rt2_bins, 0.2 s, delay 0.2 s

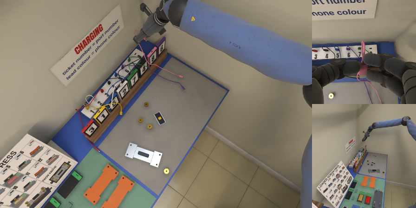R 361 -1228 1127, 34 -36 -87, -78 -62 -5, 6, tips 0 -17 159, 15 8 161, -15 14 160. Base. Camera 427 -610 1880, -8 -35 -94, -98 19 1

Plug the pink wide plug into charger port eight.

0 128 128 128 128 128 128 255 128 128 128 128 128 128 128 128 128 128 128 128
